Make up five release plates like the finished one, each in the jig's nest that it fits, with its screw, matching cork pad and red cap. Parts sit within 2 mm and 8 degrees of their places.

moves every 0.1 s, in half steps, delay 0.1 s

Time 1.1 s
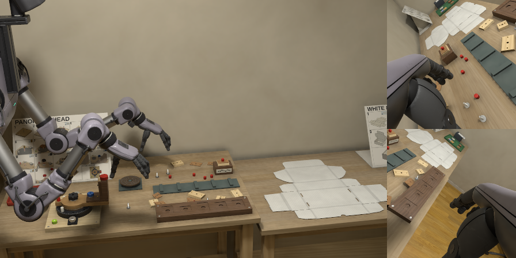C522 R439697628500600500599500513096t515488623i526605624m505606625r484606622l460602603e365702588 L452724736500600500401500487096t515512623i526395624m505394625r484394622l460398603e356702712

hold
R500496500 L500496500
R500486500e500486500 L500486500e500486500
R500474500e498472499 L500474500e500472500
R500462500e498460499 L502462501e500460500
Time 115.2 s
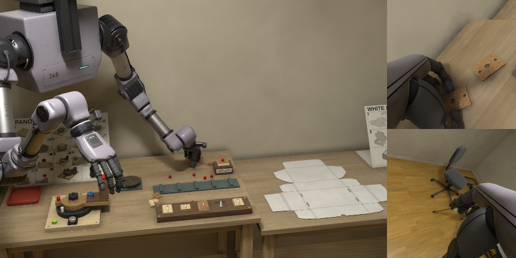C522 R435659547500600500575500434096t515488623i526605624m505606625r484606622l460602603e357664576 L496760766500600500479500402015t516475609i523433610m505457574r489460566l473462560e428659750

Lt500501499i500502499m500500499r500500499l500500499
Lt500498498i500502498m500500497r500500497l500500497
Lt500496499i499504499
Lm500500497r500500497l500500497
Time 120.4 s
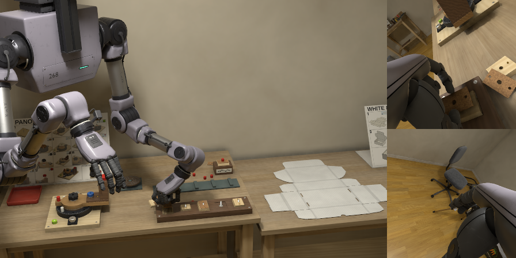C522 R435659547500600500575500434096t515488623i526605624m505606625r484606622l460602603e357664576 L468747657500600500596500528015t516475609i523435610m505456565r488458557l472461552e428674699

L502506501
L502512501502500501500
L500516500
L498516499
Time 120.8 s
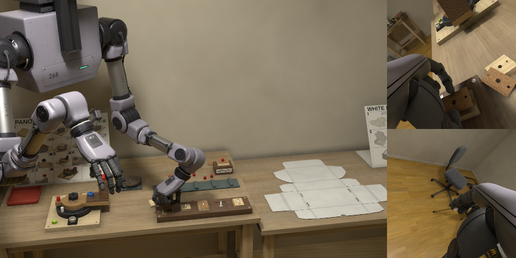C522 R435659547500600500575500434096t515488623i526605624m505606625r484606622l460602603e357664576 L468749657499600500596501528015t516475609i523435610m505456565r488458557l472461552e429674698

L500514500
L502510501
L502508501
L500506500
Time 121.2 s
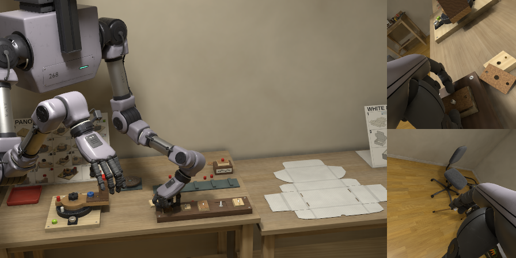C522 R435659547500600500575500434096t515488623i526605624m505606625r484606622l460602603e357664576 L468752657499600500596501528015t516475609i523435610m505456565r488458557l472461552e430674697

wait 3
Lt500498499i500502499
L498500499t500499500i500501500
Lt500501500i500499500
hold
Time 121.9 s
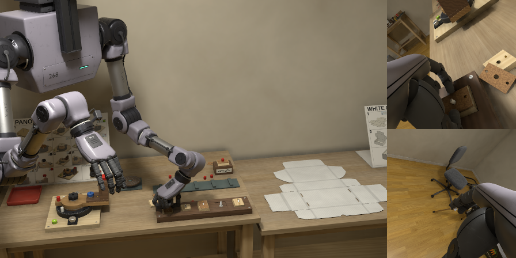C522 R435659547500600500575500434096t515488623i526605624m505606625r484606622l460602603e357664576 L468752657499600500596501529016t515476609i523434610m505456565r488458557l472461552e430674697

Lt500502500i500498500
Lt500504500i500495500m500501504r500501504l500501503
Lt500502500m500500506r500501505l500501505
Lm500501507r500501506
Lm500500505r500501505l500501504
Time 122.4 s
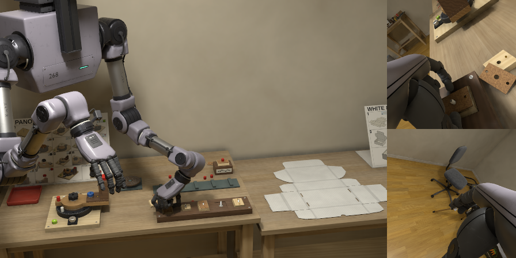C522 R435659547500600500575500434096t515488623i526605624m505606625r484606622l460602603e357664576 L468752657499600500596501529021t515479609i523429610m505456571r489459562l473462556e430674697

Li500499500m500500503
L500496500
L501486498m500500501l500500501
L502480501t500503500i500497500
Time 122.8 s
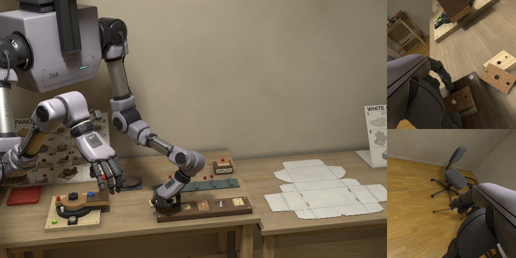C522 R435659547500600500575500434096t515488623i526605624m505606625r484606622l460602603e357664576 L468751656499600500596500529021t515479609i523428610m505456574r489460566l473463559e430674698

L502480501t500507501i501494501
L498486508501494503500
L495494516503480511500
L489500533502468520500t500501500
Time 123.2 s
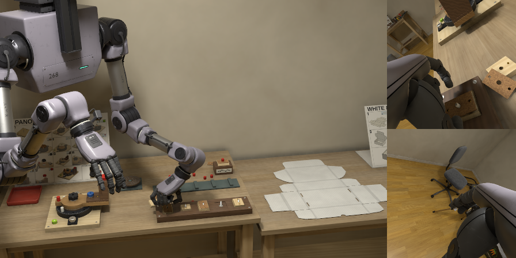C522 R435659547500600500575500434096t515488623i526605624m505606625r484606622l460602603e357664576 L468748658496600501594503534030t515485610i524423611m505456574r489460566l473462559e430674701

L484500553500458523500
L477500564499456525500
L477504564496454526500
L482508548494458525500
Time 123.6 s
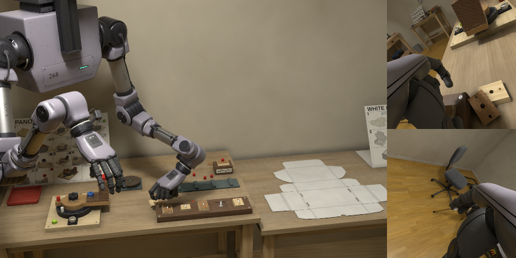C522 R435659547500600500575500434096t515488623i526605624m505606625r484606622l460602603e357664576 L463748670479598497577518561031t515485609i524422611m505456574r489460566l473462559e432672720

L489512533495466520500
L494512517494478513500
L498506508497490505500
hold
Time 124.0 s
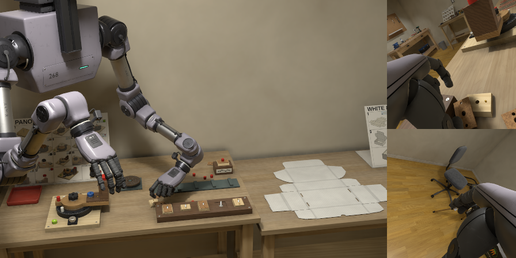C522 R435659547500600500575500434096t515488623i526605624m505606625r484606622l460602603e357664576 L461750674470595490563527573031t515485609i524422611m505456574r489460566l473462559e434669728

hold
hold
L498520499
L498536499502502501500
L498536496
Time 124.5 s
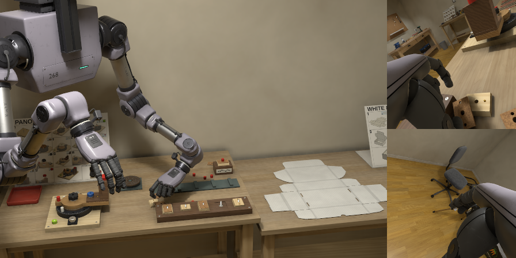C522 R435659547500600500575500434096t515488623i526605624m505606625r484606622l460602603e357664576 L461753674470595490563527573031t515485609i524422611m505456574r489460566l473462559e434670725

L500526500
L499516502
L502508501
L502504501
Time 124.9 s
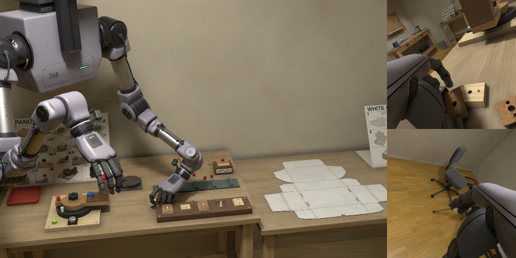C522 R435659547500600500575500434096t515488623i526605624m505606625r484606622l460602603e357664576 L461757674470595491563527573031t515485609i524422611m505456574r489460566l473462559e436671722

hold
Lt500499499i500501499
L500502500t500496499i500504499
hold
Lt500496500i500505500
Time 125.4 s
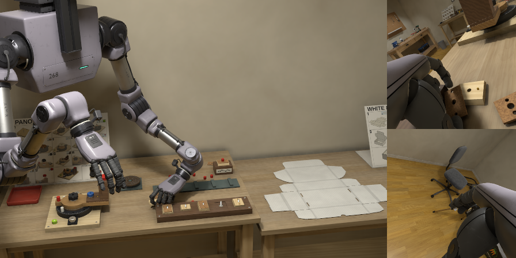C522 R435659547500600500575500434096t515488623i526605624m505606625r484606622l460602603e357664576 L461758674470595491563527572027t515483608i523425610m505456574r489460566l473462559e436671721

Lt500498500i500501500
Lt500495499i500503499m500500498r500500499l500500499
Li500504498m500500497r500500497l500500497
Lt501494499m500500497
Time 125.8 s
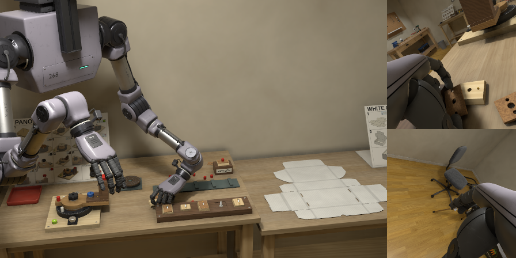C522 R435659547500600500575500434096t515488623i526605624m505606625r484606622l460602603e357664576 L461758674470595491563527573026t515482608i523426610m505456573r489460565l473462559e436671721

Lm500500497r500500497l500500498
L500494500i500505499m500500497r500500497l500500498
L498484499m500500497l500500498
L500470500t500495499m500500497r500500497l500500498
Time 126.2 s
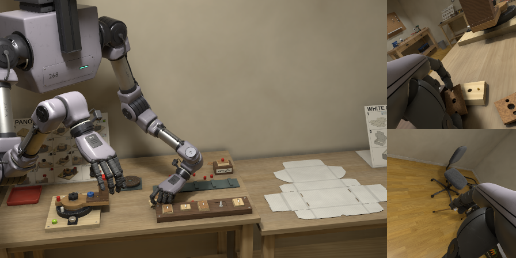C522 R435659547500600500575500434096t515488623i526605624m505606625r484606622l460602603e357664576 L461756674470595491563527572026t516482609i523425610m505456568r489460561l473462555e435670723

L503456499500498500500
L514450499499490497500m500500497r500499498l500499498
L529452499500480496500
L549470500501472494500
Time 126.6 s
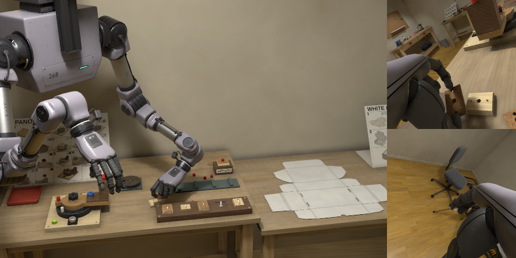C522 R435659547500600500575500434096t515488623i526605624m505606625r484606622l460602603e357664576 L464747674473596489558525577026t515482609i523425610m505456565r488459558l473462553e434668732

L567490499502468492500m500499499r500499499l500499499
L584498493505464491500
L596498489506464490500
L604498487506466490500
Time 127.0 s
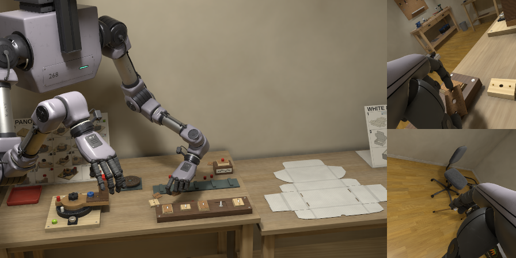C522 R435659547500600500575500434096t515488623i526605624m505606625r484606622l460602603e357664576 L481745672482597487539519590026t515482609i523425610m505455564r488458557l472461552e441665734

L608498489506466490500
L608500489508464491500
L606502488508466491500
L608502489510464492500
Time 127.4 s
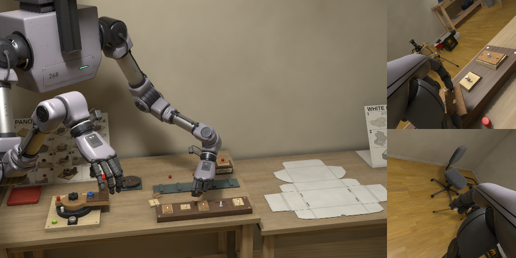C522 R435659547500600500575500434096t515488623i526605624m505606625r484606622l460602603e357664576 L504745670490599489516513598026t515482609i523426610m505455564r488458557l472461552e450664728

L607502490509464494500
L607500490509464494500
L605498489511466493500
L586500489511468493500
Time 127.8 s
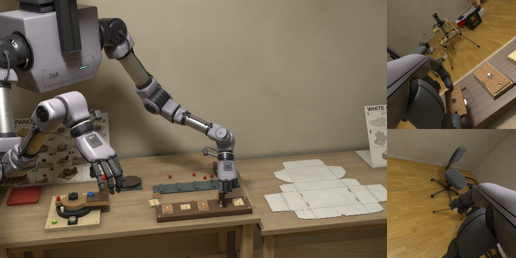C522 R435659547500600500575500434096t515488623i526605624m505606625r484606622l460602603e357664576 L527745668496600493490506599026t515482609i523426610m505455564r488458557l472461552e461663718

L569502491510468495500
L548510494509472496500
L530514497508480495500
L511512497504490498500
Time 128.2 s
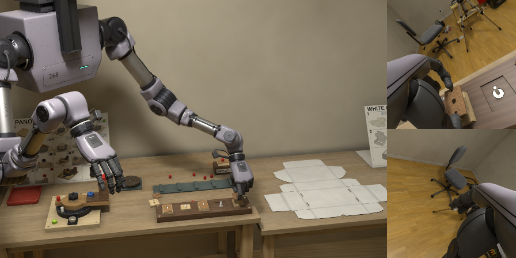C522 R435659547500600500575500434096t515488623i526605624m505606625r484606622l460602603e357664576 L538746667499600499471501596026t515482609i523426610m505455564r488458557l472461552e465662711

L503506499503496499500
hold
L499500502501500498500
hold
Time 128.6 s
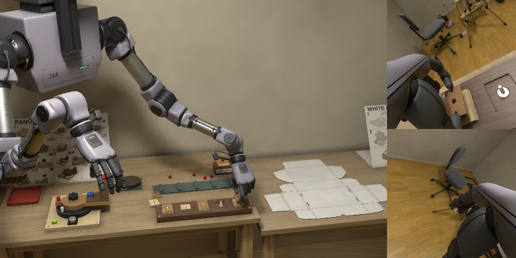C522 R435659547500600500575500434096t515488623i526605624m505606625r484606622l460602603e357664576 L539747667500600500469500595026t515482609i523426610m505455564r488458557l472461552e465662710

hold
L500506500
L501512503
L501514503
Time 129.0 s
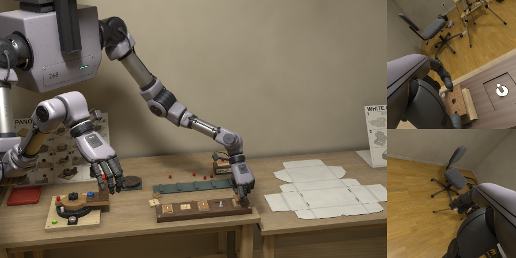C522 R435659547500600500575500434096t515488623i526605624m505606625r484606622l460602603e357664576 L539748667500600500469500595026t515482609i523426610m505455564r488458557l472461552e465662709

L501514503
L500514500
L500512500
L500508500
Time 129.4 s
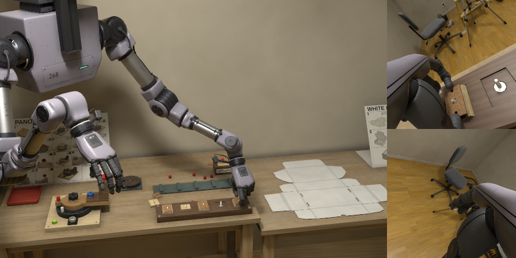C522 R435659547500600500575500434096t515488623i526605624m505606625r484606622l460602603e357664576 L539751668500600500469500595026t515482609i523426610m505455564r488458557l472461552e467661707

L500506500
L500504500
hold
hold
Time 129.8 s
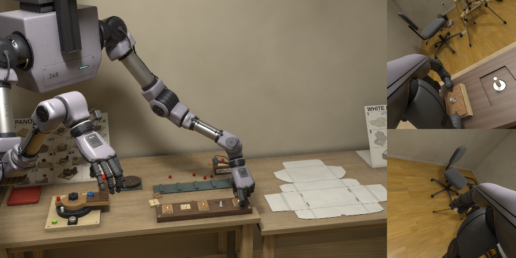C522 R435659547500600500575500434096t515488623i526605624m505606625r484606622l460602603e357664576 L539752668500600500469500595026t515482609i523426610m505455564r488458557l472461552e467661706

Lt501497500i500502500
Lt500499500i500500501
Lt500501500i500499500
hold
Lt500502500i500498500
L500500500499500502500t500502500i500498500
Lt500504501i500496502
L500500500500500500500t500503501
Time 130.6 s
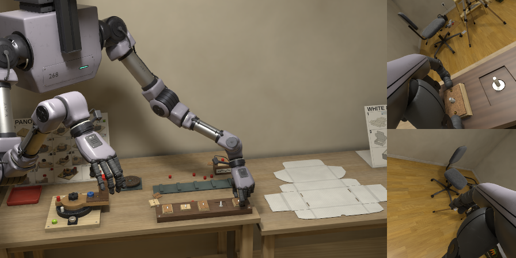C522 R435659547500600500575500434096t515488623i526605624m505606625r484606622l460602603e357664576 L539752668500600500469500595030t515484609i524423610m505455564r488458557l472461552e468661706

L500500500i500499501m500501504r500501504l500501503
Lm500500506r500501505l500501505
L500494500m500500506r500501506
L500486500m500500506r500501505l500501504
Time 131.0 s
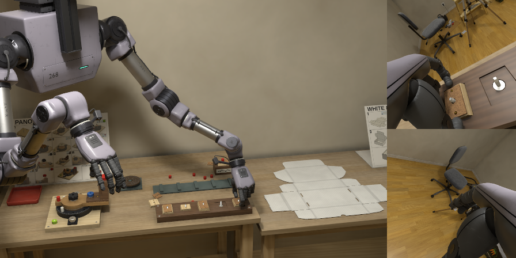C522 R435659547500600500575500434096t515488623i526605624m505606625r484606622l460602603e357664576 L539752668500600500469500595032t515486610i524421611m505456570r489459562l473462556e467661707

L492478502500506500500
L482474503500518500500r500500502l500500502
L463480508500530500500t500499500m500500501l500500501
L444490508500538500500t501496499i500503499r500500499
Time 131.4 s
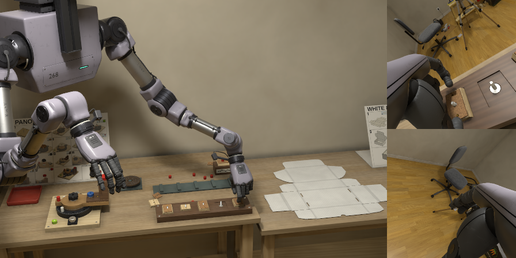C522 R435659547500600500575500434096t515488623i526605624m505606625r484606622l460602603e357664576 L535747668500600500481500598032t515486610i524421611m505456574r489460566l473462559e464662713

L424500510499540502500t500498499i500501499r500500501
L407502511499542502500t500499500i500501500r500500501
L397502512500542500500t500497499i500503499m500500498r500500499l500500498
L398502510500542500500i500504499m500500497r500500497
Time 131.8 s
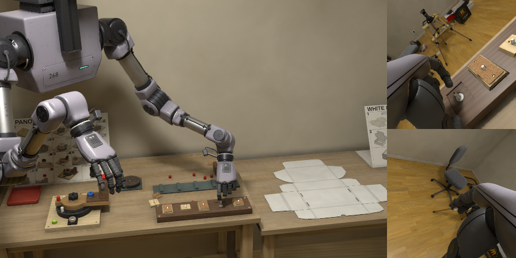C522 R435659547500600500575500434096t515488623i526605624m505606625r484606622l460602603e357664576 L516747671501600500511500599028t515483609i524424610m505456573r489460566l473462559e454665722

L398502510499542502500t501495499i500505498m500500497l500500497
L398502510499542502500t500502500i500498500m500500502r500500502l500500502
L394504512501542503500
L397502512501540503500r500500502
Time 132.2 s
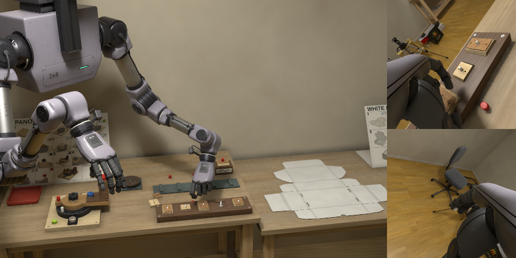C522 R435659547500600500575500434096t515488623i526605624m505606625r484606622l460602603e357664576 L494747673501600500541500591027t516482608i523425610m505456573r489460566l473463559e442667729

L398500513499540502500t500501500
L396500513499542502500
L397502514502542501500
L401508512502542501500
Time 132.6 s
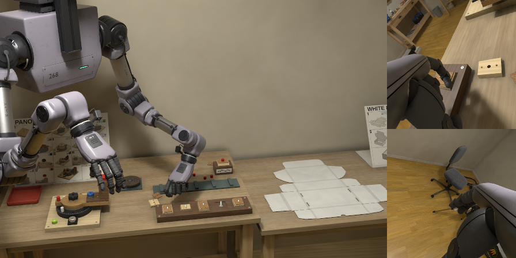C522 R435659547500600500575500434096t515488623i526605624m505606625r484606622l460602603e357664576 L473747676501600500566499575028t516483608i524424610m505456574r489460566l473462560e429668732

L408516509501542503500
L423524507499540502500
L446524507500536500500
L466520505502528501500
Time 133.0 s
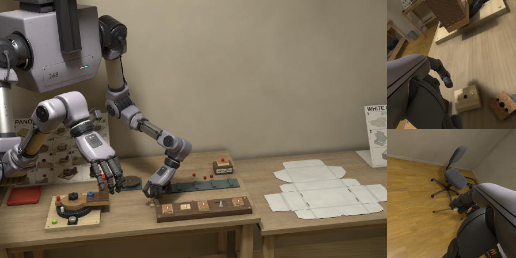C522 R435659547500600500575500434096t515488623i526605624m505606625r484606622l460602603e357664576 L456751678501600499585500552028t516483608i524424610m505456574r489460566l473462560e417671727

L482514503502518501500
hold
L499502502500502500500
hold
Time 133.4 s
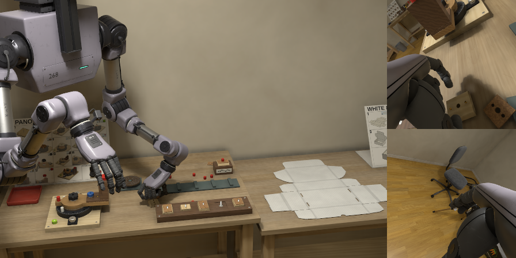C522 R435659547500600500575500434096t515488623i526605624m505606625r484606622l460602603e357664576 L454753678500600500589500545028t516483608i524424610m505456574r489460566l473462560e416671724

hold
L501512498
L502526497
L500528496
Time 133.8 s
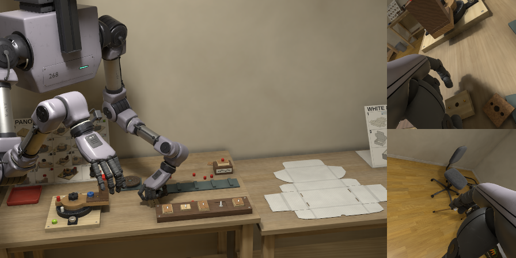C522 R435659547500600500575500434096t515488623i526605624m505606625r484606622l460602603e357664576 L454756678500600500589500545028t516483608i524424610m505456574r489460566l473462560e417672722

L499522497
L501516498
L500510500t500497500i500502500
Lt500493500i500505500
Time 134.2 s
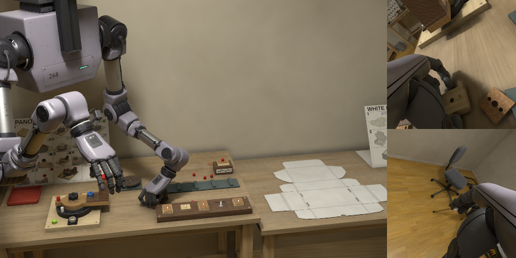C522 R435659547500600500575500434096t515488623i526605624m505606625r484606622l460602603e357664576 L454760677500600500589500545027t516483608i524424610m505456574r489460566l473462560e418672720

L500502500t500494500
L500502500i500505500
Lt500502500i500501500
Lt500499499i500504498m500500499r500500499l500500499
Lt501495499i500506498m500500497r500500497l500500497
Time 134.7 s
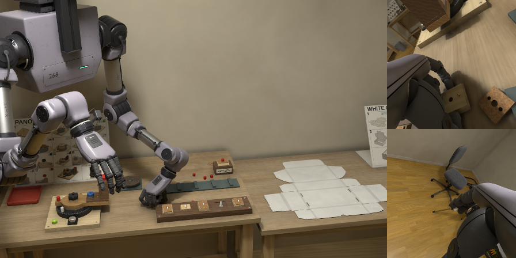C522 R435659547500600500575500434096t515488623i526605624m505606625r484606622l460602603e357664576 L454760677500600500589500545022t515479608i523429609m505456574r489460566l473462559e417672720

Lt501493499i500507498
Lm500500497r500500497l500500497
Lt501492498i500508497m500500497r500500497l500500498
Lm500500497l500500498
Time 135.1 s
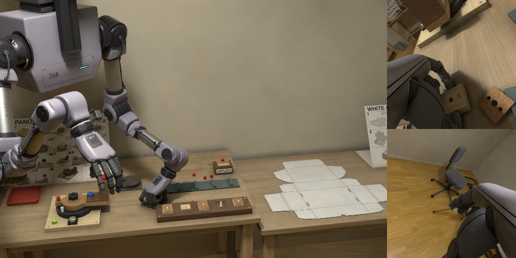C522 R435659547500600500575500434096t515488623i526605624m505606625r484606622l460602603e357664576 L454760677500600500589500545022t515479609i523429610m505456570r489460562l473462556e417672720

Lm500500497r500500497l500500498
L500500500
L502492501m500500497r500499497l500499498
L502482501
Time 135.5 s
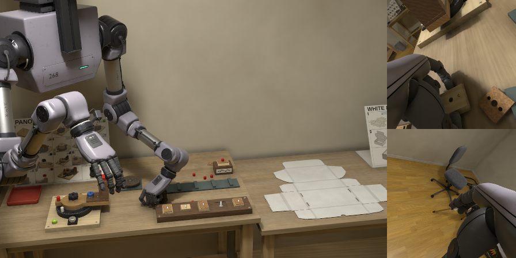C522 R435659547500600500575500434096t515488623i526605624m505606625r484606622l460602603e357664576 L454759677500600500589500545022t515479609i523429610m505456566r489460559l473462553e417672720

L502468501m500500497r500499498l500499498
L503458499502498501500
L510446499500482500500
L515444498500462500500m500499499r500499499l500499499
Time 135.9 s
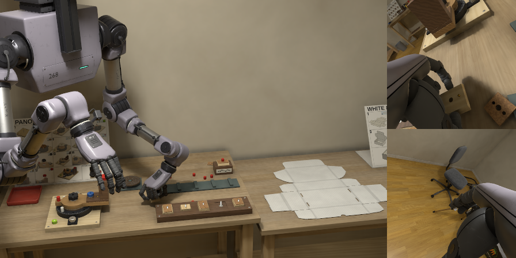C522 R435659547500600500575500434096t515488623i526605624m505606625r484606622l460602603e357664576 L455750677501600500587500550022t515479609i523429610m505456563r488459557l473461552e416671726

L524464499499448502500
L535484493499438502500
L548496490500434500500
L555498487498434499500
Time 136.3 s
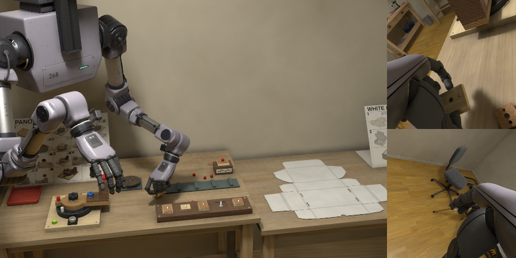C522 R435659547500600500575500434096t515488623i526605624m505606625r484606622l460602603e357664576 L462745676500600501558500581022t515479609i523429610m505455563r488458556l472460551e419667736

L558500489498434499500
L557502491498434499500
L560504490498434499500
L560504490498434499500
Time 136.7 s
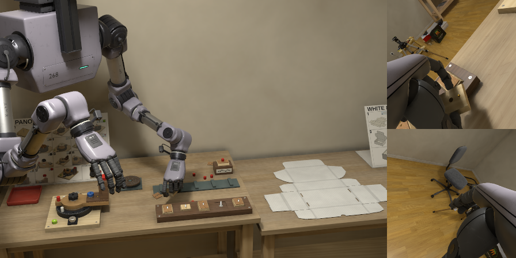C522 R435659547500600500575500434096t515488623i526605624m505606625r484606622l460602603e357664576 L475746674499600500514500599022t515479609i523429610m505455563r488458556l472460551e420665740

L560502490501434498500
L560502490501432498500
L558502489499432497500
L560502490499432497500
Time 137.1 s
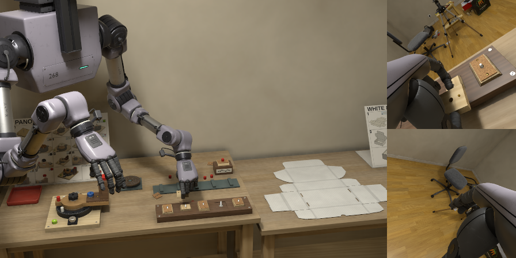C522 R435659547500600500575500434096t515488623i526605624m505606625r484606622l460602603e357664576 L487746672499600500466500594022t515479609i523429610m505455563r488458556l472460551e419667736

L559502492501434498500
L560502490501434498500
L557500488502434497500
L558498486502432497500
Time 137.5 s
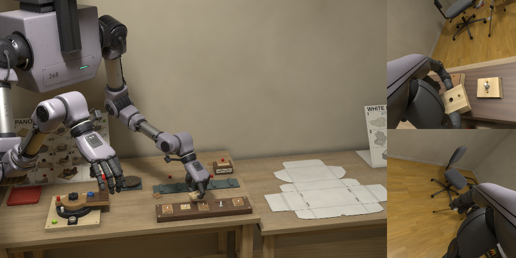C522 R435659547500600500575500434096t515488623i526605624m505606625r484606622l460602603e357664576 L499746670499600499426500567022t515479609i523429610m505455563r488458556l472460551e417671726

L558498486501432498500
L557500488501434498500
L557500488503432499500
L555500487503434499500
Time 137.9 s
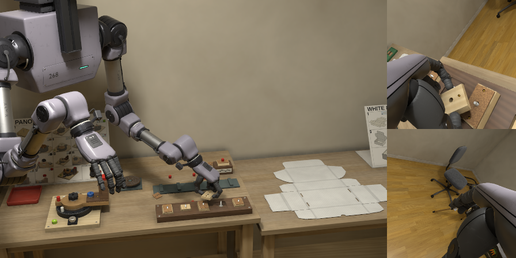C522 R435659547500600500575500434096t515488623i526605624m505606625r484606622l460602603e357664576 L511746668499600499403499525022t515479609i523429610m505455563r488458556l472460551e421674714

L550500488502436497500
L540502492504438498500
L526508495503446499500
L515510498501460498500
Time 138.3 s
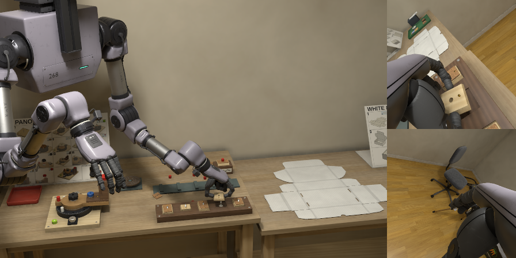C522 R435659547500600500575500434096t515488623i526605624m505606625r484606622l460602603e357664576 L520746666500600499402500481022t515479609i523429610m505455563r488458556l472460551e428674702

L506508499501478498500
L501504498502492501500
hold
hold
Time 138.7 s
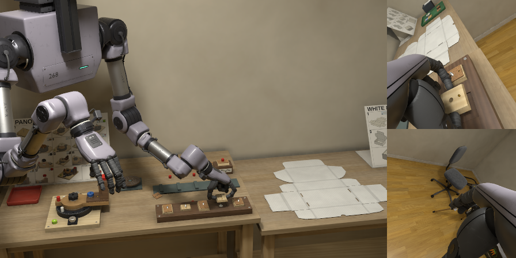C522 R435659547500600500575500434096t515488623i526605624m505606625r484606622l460602603e357664576 L521747666500600500404500471022t515479609i523429610m505455563r488458556l472460551e430674699

hold
hold
L499506502500502500500
L497512501
L497514501
